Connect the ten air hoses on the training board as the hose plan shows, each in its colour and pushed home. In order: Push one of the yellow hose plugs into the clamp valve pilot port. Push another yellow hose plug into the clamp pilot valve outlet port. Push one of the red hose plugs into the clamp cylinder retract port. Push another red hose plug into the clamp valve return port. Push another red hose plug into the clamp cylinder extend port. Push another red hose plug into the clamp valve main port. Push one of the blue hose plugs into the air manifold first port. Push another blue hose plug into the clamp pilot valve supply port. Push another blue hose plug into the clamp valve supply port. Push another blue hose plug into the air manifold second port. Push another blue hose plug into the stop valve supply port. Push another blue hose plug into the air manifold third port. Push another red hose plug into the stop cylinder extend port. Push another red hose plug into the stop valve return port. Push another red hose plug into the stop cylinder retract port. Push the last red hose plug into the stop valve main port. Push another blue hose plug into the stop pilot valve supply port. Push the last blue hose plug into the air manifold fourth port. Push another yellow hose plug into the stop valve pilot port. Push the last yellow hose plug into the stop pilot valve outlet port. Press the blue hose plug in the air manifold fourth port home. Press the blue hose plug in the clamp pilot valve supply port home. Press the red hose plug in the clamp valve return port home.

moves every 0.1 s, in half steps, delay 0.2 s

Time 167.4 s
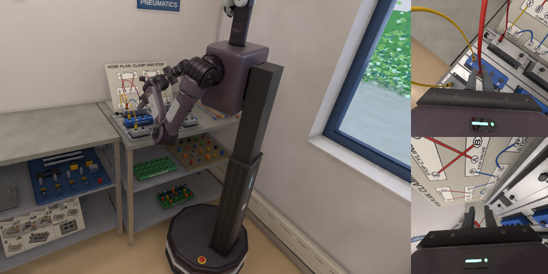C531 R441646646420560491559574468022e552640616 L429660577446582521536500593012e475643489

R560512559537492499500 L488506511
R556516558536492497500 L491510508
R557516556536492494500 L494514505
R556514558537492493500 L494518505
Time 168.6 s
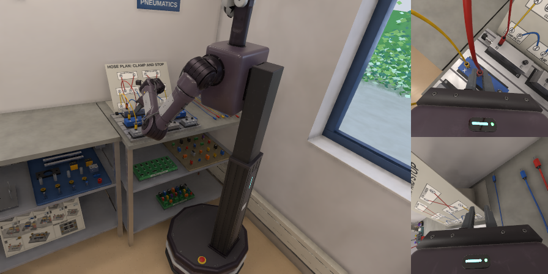C531 R478659686428564527569561540022e586635624 L423669584446582519533500595012e464638490

R540518556533498483500
R537520558532500482500
R531520558532500482500e509488510
R526518558532502482500
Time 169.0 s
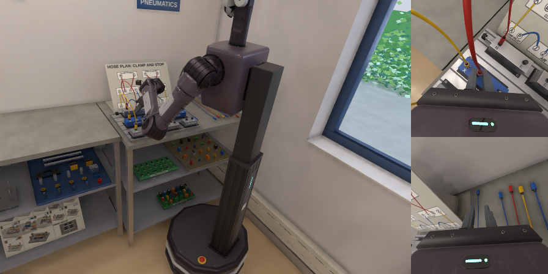C531 R488664699435563541573539556022e593631625 L423669583446582519533500595012e464638490

R520514557531504480500
R507514561529506481500
R493524561525508483500
R485538552516508488500
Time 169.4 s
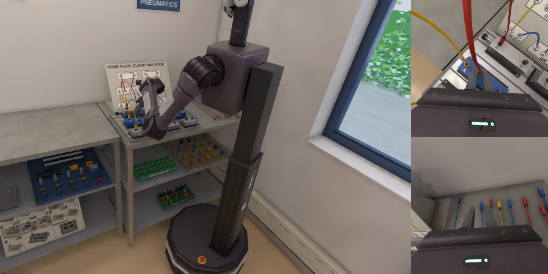C531 R494669713445561557578514561022e594628628 L423669583446582519533500595012e464638490

R481552536507504496500
R484550521
R487536512e459512500
R493518507 L502498496
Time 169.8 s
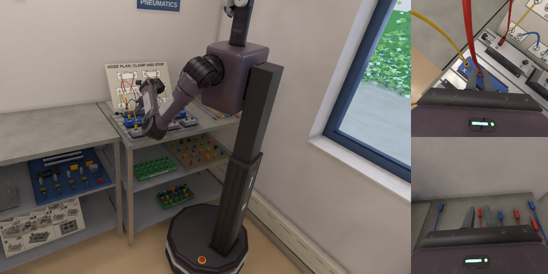C531 R491678725453558566581499559022e585628632 L423669584446582519533500595012e464638490

hold
hold
hold
hold
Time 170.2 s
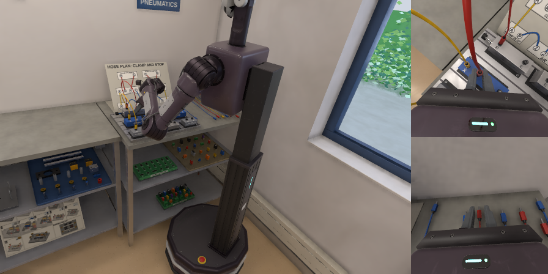C531 R489683727453558567581499558022e580629632 L423669583446582519533500595012e464638490

hold
R499498496
R497498494 L499498496
hold
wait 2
